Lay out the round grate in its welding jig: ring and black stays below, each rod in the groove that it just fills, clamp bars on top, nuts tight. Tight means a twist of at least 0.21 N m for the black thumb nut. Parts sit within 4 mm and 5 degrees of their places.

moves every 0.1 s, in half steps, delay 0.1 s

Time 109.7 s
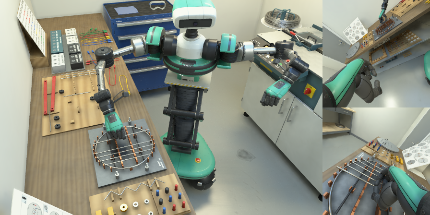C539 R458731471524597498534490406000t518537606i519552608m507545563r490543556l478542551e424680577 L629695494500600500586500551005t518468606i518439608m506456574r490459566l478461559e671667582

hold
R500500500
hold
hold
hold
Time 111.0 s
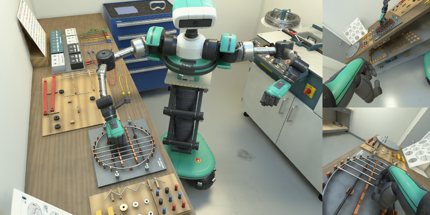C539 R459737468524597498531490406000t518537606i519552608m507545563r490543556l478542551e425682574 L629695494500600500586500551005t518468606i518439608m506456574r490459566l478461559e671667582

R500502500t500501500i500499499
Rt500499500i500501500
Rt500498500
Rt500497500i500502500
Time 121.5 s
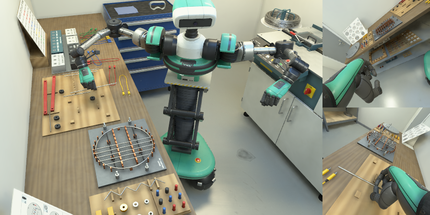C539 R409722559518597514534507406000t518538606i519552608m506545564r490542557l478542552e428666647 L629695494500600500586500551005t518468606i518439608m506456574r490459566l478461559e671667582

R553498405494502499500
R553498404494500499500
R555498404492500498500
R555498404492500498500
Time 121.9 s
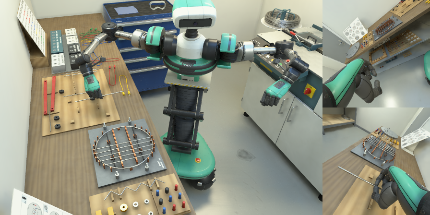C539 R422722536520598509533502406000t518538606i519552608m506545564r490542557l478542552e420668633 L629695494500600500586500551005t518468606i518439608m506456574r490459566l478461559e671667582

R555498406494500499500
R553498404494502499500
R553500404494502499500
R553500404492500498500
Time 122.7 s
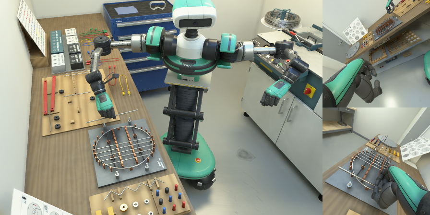C539 R446722495523597502533494406000t518538606i519552608m506545564r490542557l478542552e417675597 L629695494500600500586500551005t518468606i518439608m506456574r490459566l478461559e671666582

R543532422494500501500
R532534444
R519530463496502499500
R509522479
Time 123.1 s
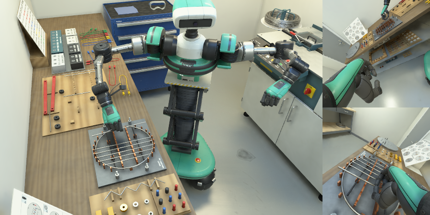C539 R454728481524597500533491406000t518538606i519552608m506545564r490542557l478542552e420677586 L629695494500600500586500551005t518468606i518439608m506456574r490459566l478461559e671667582

R505512487
R502506492498500501500
R503504497
R500502498
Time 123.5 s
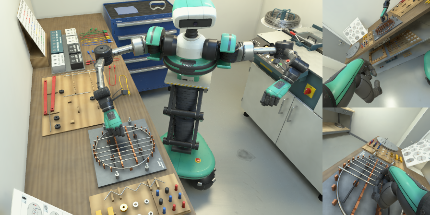C539 R456731477524597498533490406000t518538606i519552608m506545564r490542557l478542552e421679583 L629695494500600500586500551005t518468606i518439608m506456574r490459566l478461559e671667582

hold
R500500500
hold
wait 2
R504506493
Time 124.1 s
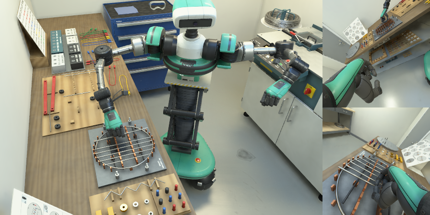C539 R456732477524597497533489406000t518538606i519552608m506545564r490542557l478542552e421679582 L629695494500600500586500551005t518468606i518439608m506456574r490459566l478461559e671667582

R505514487500502500500
R505520489
R503520497500502500500
R500518500500502500500
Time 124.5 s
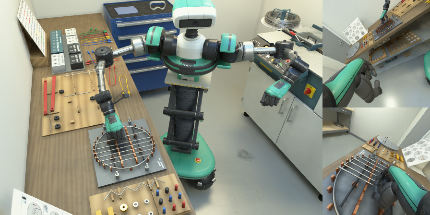C539 R457736475524597497532490406000t518538606i519552608m506545564r490542557l478542552e422681580 L629695494500600500586500551005t518468606i518439608m506456574r490459566l478461559e671667582

R500512500
R500508500
Rt500503498i500497498r500501499l500500499
R500502502t500501499i500499499r500501500l500500499
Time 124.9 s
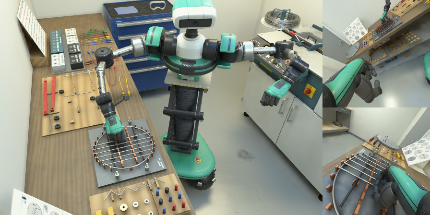C539 R457738475524597497531490406000t518538606i519552608m506545564r490542557l478542552e422681580 L629695494500600500586500551005t518468606i518439608m506456574r490459566l478461559e671667582

Rt500499500i500501500r500499500l500500501
R500500500t500498500r500499500l500500501
Rt500498500i500502500
Rt500497500i500504500m500500501r500500501
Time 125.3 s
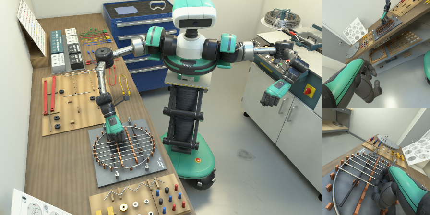C539 R457738475524597497531490406000t518537606i519553608m506545564r490541557l478542552e422681580 L629695494500600500586500551005t518468606i518439608m506456574r490459566l478461559e671667582

Rt500496500i499507500m500499505r500499502l501498503
Rt500497500m500499507r500499506l500499503
Rm500499507l501497504
Rm500500506r500500503l501498503
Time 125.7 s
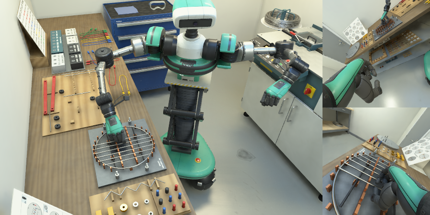C539 R457738475524597497531490406003t518533606i518560608m506543569r490540561l478540555e422681580 L629695494500600500586500551005t518468606i518439608m506456574r490459566l478461559e671667582

Rm500499503r500500502l501499504
Rm500500502r500500502l500500502
Rm500500501
Rr500500502l500500501
hold
R500496502
R500484502
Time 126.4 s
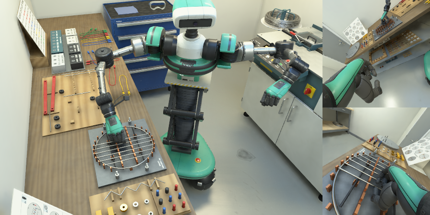C539 R457738475524597497531490406004t518533606i518561608m506543574r491540565l479539559e422681580 L629695494500600500586500551005t518468606i518439608m506456574r490459566l478461559e671667582

R498466501
R493440511
R485424527501500502500
R469438554501500504500
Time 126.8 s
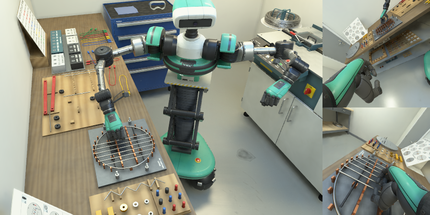C539 R456731476524597497531490406004t518533606i518561608m506543574r490540566l479539560e421679582 L629695494500600500586500551005t518468606i518439608m506456574r490459566l478461559e671667582

R455466578501498504500
R448488591501498504500
R445498594
R445500594501498502500
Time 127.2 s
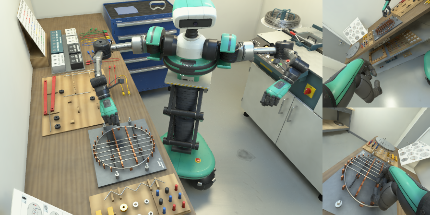C539 R446722493520598497532491406004t518533606i518561608m506543574r490540566l479539560e416675602 L629695494500600500586500551005t518468606i518439608m506456574r490459566l478461559e671667582

R445500594501498504500
R445502594501498504500
R445502596503498505500
R445502596
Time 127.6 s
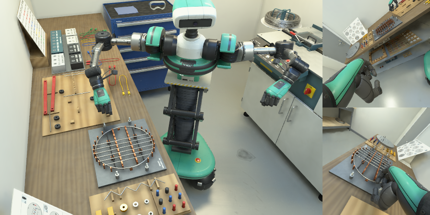C539 R436722510517598497533491406004t518533606i518561608m506543574r490540566l479539560e417672617 L629695494500600500586500551005t518468606i518439608m506456574r490459566l478461559e671667582

R445500594501500502500e522488581
R445500594501500504500
R445500594501498504500
R445502594503498503500
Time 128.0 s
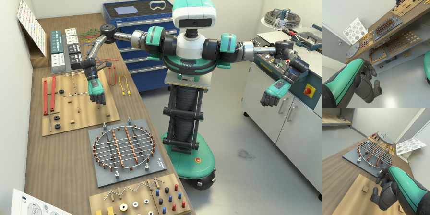C539 R424721530514599497533493406004t518533606i518561608m506543574r490540566l479539560e422668636 L629695494500600500586500551005t518468606i518439608m506456574r490459566l478461559e671667582

R445502594503498503500
R445502594501498504500
R443500594501500504500
R443500594501500504500
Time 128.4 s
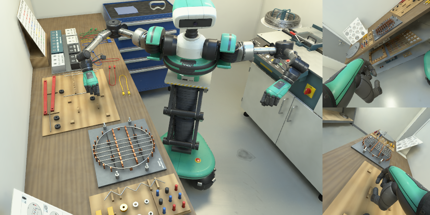C539 R411722553510599498534495406004t518533606i518561608m506543574r490540566l479539560e431666652 L629695494500600500586500551005t518468606i518439608m506456574r490459566l478461559e671667582

R445502594e530508538
R446500592503498503500
R446500592503498505500
R446500592
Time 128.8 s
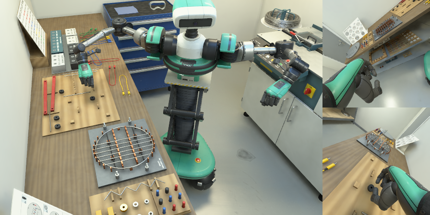C539 R400722571508600499535496406004t518533606i518561608m506543574r490540566l479539560e436667658 L629695494500600500586500551005t518468606i518439608m506456574r490459566l478461559e671666582

R446500592501500504500
R445500594501500504500
R445502594503500505500
R444502592503498505500
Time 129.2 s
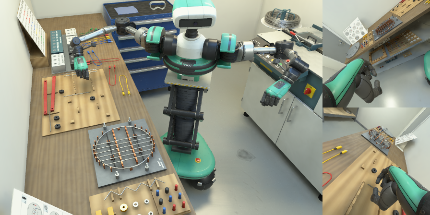C539 R388722591505600499535497406004t518533606i518561608m506543574r490540566l479539560e440668662 L629695494500600500586500551005t518468606i518439608m506456574r490459566l478461559e671666582

R444506590501498504500
R450514585501500504500
R456522576
R466524558503500503500
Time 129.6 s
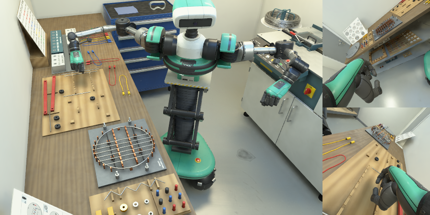C539 R377723610502600499536498407004t518533606i518561608m506543574r490540566l479539560e440669662 L629695494500600500586500551005t518468606i518439608m506456574r490459566l478461559e671666582

R477520538
R487516522501498502500
R491510512
R494506507
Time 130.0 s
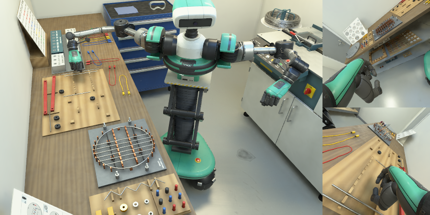C539 R371728620501600500536499407004t518533606i518561608m506543574r490540566l479539560e438671661 L629695494500600500586500551005t518468606i518439608m506456574r490459566l478461559e671666582

R497504505
hold
hold
hold
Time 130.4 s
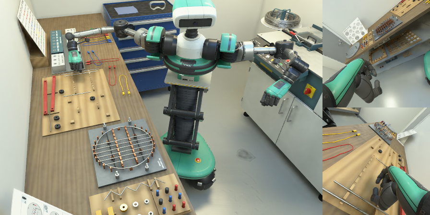C539 R370729621500600500536500407004t518533606i518561608m506543574r490540566l479539560e438672660 L629695494500600500586500551005t518468606i518439608m506456574r490459566l478461559e671666582

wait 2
R499506512509502496500
R496514526518504492500
R494522536525506487500
R493528537530506486500
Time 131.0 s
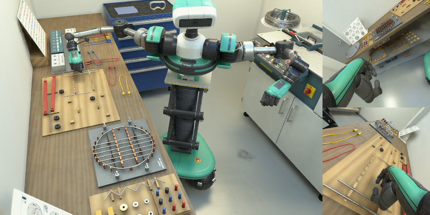C539 R370730624503600507535505406004t518533606i518561608m506543574r490540566l479539560e436671659 L629695494500600500586500551005t518468606i518439608m506456574r490459566l478461559e671666582

R496534528527504488500
R496536516521504490500
R499528506512502494500
R500520502
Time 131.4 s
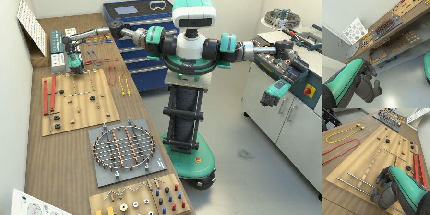C539 R370738631514596526532520408004t518533606i518561608m506543574r490540566l479539560e431670652 L629695494500600500586500551005t518468606i518439608m506456574r490459566l478461559e671666582

R500512500
R500506500
hold
hold
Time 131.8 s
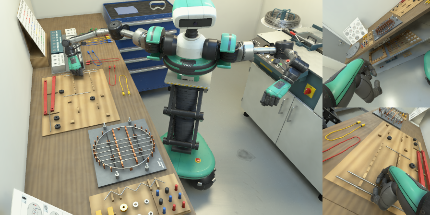C539 R370740631514596526533521408004t518533606i518561608m506543574r490540566l479539560e431671652 L629695494500600500586500551005t518468606i518439608m506456574r490459566l478461559e671666582

R500500500t500502500i500497499
Rt500505500i501494499
hold
Ri501495500
Ri500496500
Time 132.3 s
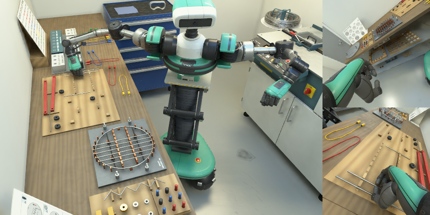C539 R369740631513596526533521408000t518537606i519556608m506543574r490540566l479539560e431671652 L629695494500600500586500551005t518468606i518439608m506456574r490459566l478461559e671666582

Rt500501500i500496500
Rt500497500i499500500
Rt500500499i500498499l500501499
Rt501501498i501497497m500500497r500500497l501500498
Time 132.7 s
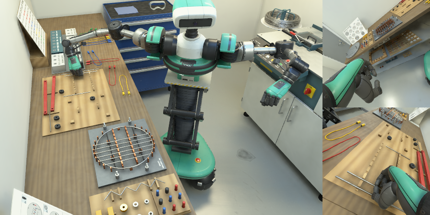C539 R370740631513596526533521408000t518537606i519553608m507543574r490540566l479539560e431671652 L629695494500600500586500551005t518468606i518439608m506456574r490459566l478461559e671666582

Ri501497498l501500497
Rt501503499i501496498m500500497l501500497
Rt500503499m500500497r500500497
Rm500500497l500500498
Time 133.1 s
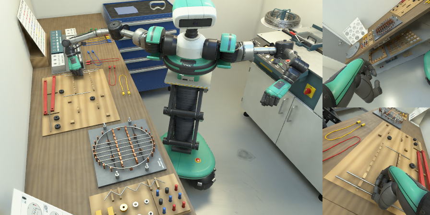C539 R369740631513596526533521408000t518537605i519553607m507543571r491540563l479539557e431671652 L629695494500600500586500551005t518468606i518439608m506456574r490459566l478461559e671666582

R500498500m500500497r499500497l500500498
R500484500m500500497r499500497l500500498
R500462500t500504499m500500497l500501498
R506434493498500500500m500500497r500501498
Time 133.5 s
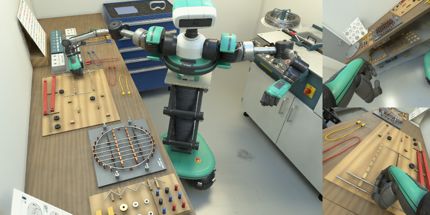C539 R369739631513596526533521408000t518537605i519552607m507543567r490540560l479539554e431670652 L629695494500600500586500551005t518468606i518439608m506456574r490459566l478461559e671666582

R513414478497500497500
R530428451497500497500m500501498r500501499l500501499
R545456422495500497500
R554480408495500497500
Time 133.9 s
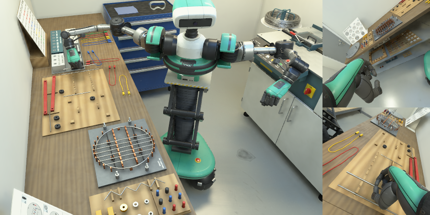C539 R373724626514596524533519407000t518538606i519553608m507543564r490541558l479540553e434666655 L629695494500600500586500551005t518468606i518439608m506456574r490459566l478461559e671666582

R557494402495500497500m500501500r500501499l500501499
R558500401492500498500
R557500402492502498500
R557498402493502496500
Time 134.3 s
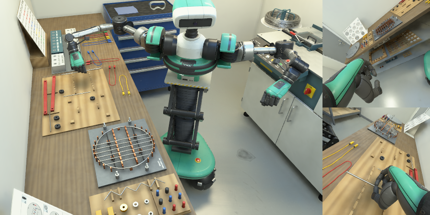C539 R384722605515597521533515407000t518538606i519553608m507545564r490542557l478542552e437665658 L629695494500600500586500551005t518468606i518439608m506456574r490459566l478461559e671666582

R558498401493500496500
R556500400492500498500
R556500400492500498500
R558500401492500498500
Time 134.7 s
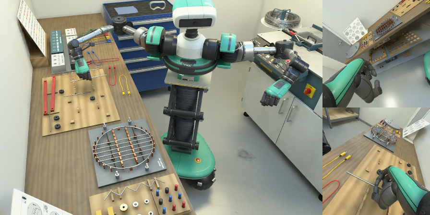C539 R398722582517597516533510406000t518538606i519553608m507545564r490542557l478542552e434665656 L629695494500600500586500551005t518468606i518439608m506456574r490459566l478461559e671666582

R557500402493500496500
R557498402493502496500
R556498402492502498500
R556500402494500499500
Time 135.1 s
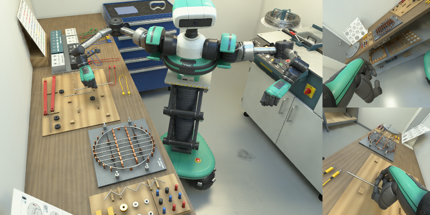C539 R411722561519597512533505406000t518538606i519553608m507545564r490542557l478542552e429666649 L629695494500600500586500551005t518468606i518439608m506456574r490459566l478461559e671666582

R557500402494500499500
R557500402492500498500
R556498402492500498500
R557498402492500498500
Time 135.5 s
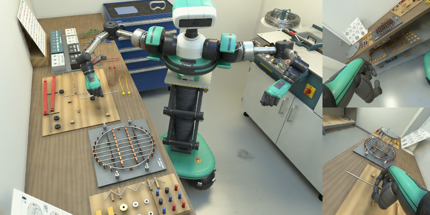C539 R423722540520598508533501406000t518538606i519553608m507545564r490542557l478542552e422668636 L629695494500600500586500551005t518468606i518439608m506456574r490459566l478461559e671666582

R557498402492502498500
R556498402492502498500
R556500402494500499500
R556502402494500499500
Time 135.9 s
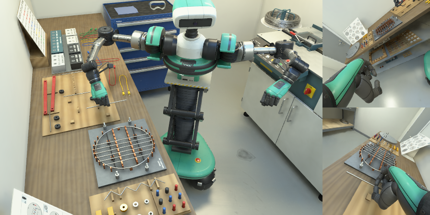C539 R434722521522597504533497406000t518538606i519553608m507545564r490542557l478542552e418670625 L629695494500600500586500551005t518468606i518439608m506456574r490459566l478461559e671666582

R555506404492500498500
R552518407492502498500
R548530417494502499500
R535534438494500499500
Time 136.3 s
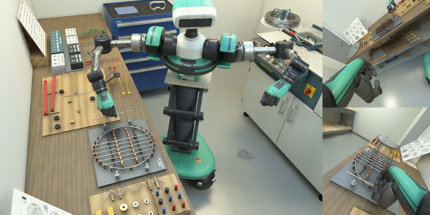C539 R447725498524597500533492406000t518538606i519553608m507545564r490542557l478542552e417676602 L629695494500600500586500551005t518468606i518439608m506456574r490459566l478461559e671666582

R522530460
R510524476
R507514487498502501500e502496484
R504508493e501496494
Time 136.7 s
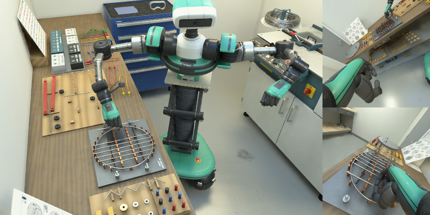C539 R452730491524597499533490406000t518538606i519553608m507545564r490542557l478542552e417678596 L629695494500600500586500551005t518468606i518439608m506456574r490459566l478461559e671666582

R501504494e501500496
hold
hold
hold
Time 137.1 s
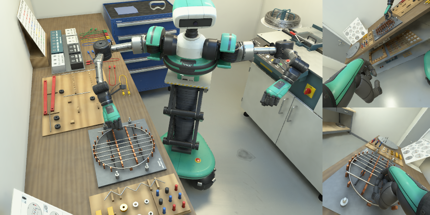C539 R452731489524597498533490406000t518538606i519553608m507545564r490542557l478542552e418677595 L629695494500600500586500551005t518468606i518439608m506456574r490459566l478461559e671666582

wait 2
R504506493
R508514485500502500500
R507520489
R501522494500502500500
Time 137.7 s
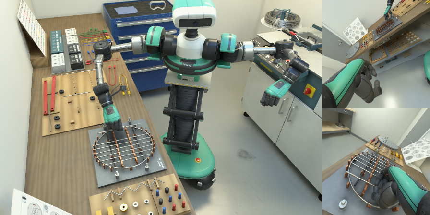C539 R453733487524597498532490406000t518538606i519553608m507545564r490542557l478542552e418678593 L629695494500600500586500551005t518468606i518439608m506456574r490459566l478461559e671666582

R500516498
R500512500
R500508502
R500506500t500502499r500501500
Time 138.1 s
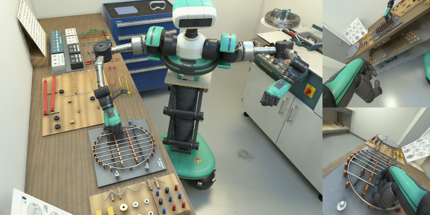C539 R453737487524597497531490406000t518538606i519553608m507545564r490542557l478542552e418679592 L629695494500600500586500551005t518468606i518439608m506456574r490459566l478461559e671666582

Rt500501500i500499500
Rt500499500i500501500r500499500
Rt500498500i500502500r500499500
Rt500498500i500503500
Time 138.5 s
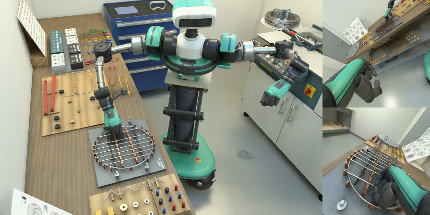C539 R453738487524597497531490406000t518537606i519553608m507545564r490542557l478542552e418680592 L629695494500600500586500551005t518468606i518439608m506456574r490459566l478461559e671666582

Rt500495501i499507500m500499503r500500502l500499501
Rt500497500m500499505r500500504l500498504
Rm500498507r500499503l500499503
Rm500500506r500499506l501498504
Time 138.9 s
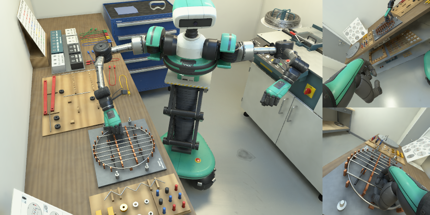C539 R453738487524597497531490406003t518533606i519559608m507544567r490541560l478540554e418680592 L629695494500600500586500551005t518468606i518439608m506456574r490459566l478461559e671666582

Rm500500505l501498503
Rr500500504l501499503
Rm500500502r500500502
Rr500500502l500500502
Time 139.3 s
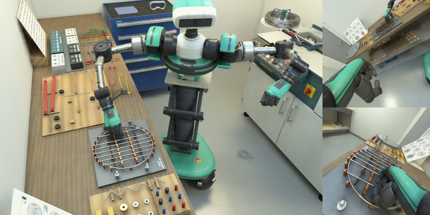C539 R453738487524597497531490406004t518533606i518560608m507544573r490540565l479538558e418679592 L629695494500600500586500551005t518468606i518439608m506456574r490459566l478461559e671666582

R500496500
R500482502l500500501
R499464504
R492440515500500502500
R483424531
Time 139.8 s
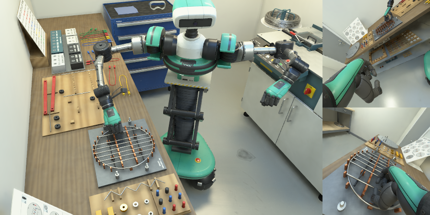C539 R453734487524597497531490406004t518533606i518560608m507544574r490540566l479538559e418679593 L629695494500600500586500551005t518468606i518439608m506456574r490459566l478461559e671666582

R466440558501500504500
R452470581501500504500
R443488594501498504500
R443498596503498505500
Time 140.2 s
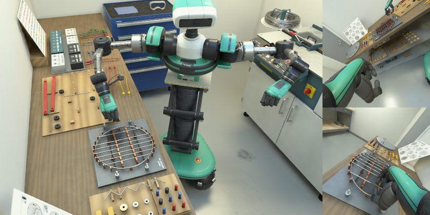C539 R446722498521598497531490405004t518533606i518560608m507544574r490540566l479539559e416674605 L629695494500600500586500551005t518468606i518439608m506456574r490459566l478461559e671666582

R443502596
R443502596501498502500
R443500598501498504500e522486589
R443502598503500505500
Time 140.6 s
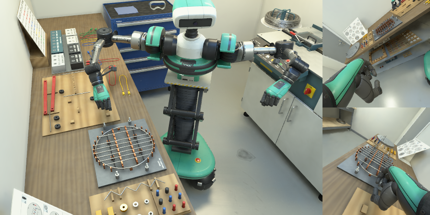C539 R432722521517598497533492406004t518533606i518560608m507544574r490540566l479539559e420669630 L629695494500600500586500551005t518468606i518439608m506456574r490459566l478461559e671666582

R443502598503500505500
R441502597501498504500
R441502595501498504500
R441502595
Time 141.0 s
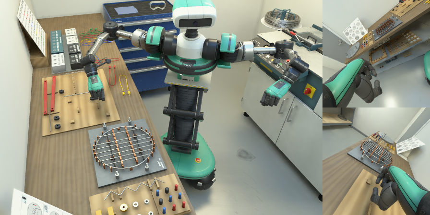C539 R421721539514599498533493406004t518533606i518560608m507544574r490540566l479539559e425667643 L629695494500600500586500551005t518468606i518439608m506456574r490459566l478461559e671666582

R443500596503498503500
R443500598503498505500
R441502597
R441502595501500504500
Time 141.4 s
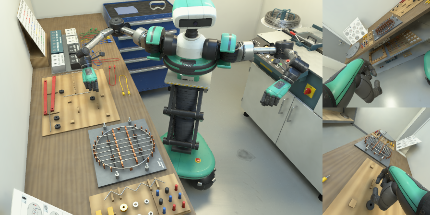C539 R407722563511599498534495406004t518533606i518560608m507544574r490540566l479539559e435666657 L629695494500600500586500551005t518468606i518439608m506456574r490459566l478461559e671666582

R443500596501500504500
R443500596503498505500
R441500595503498505500
R441500593501500504500
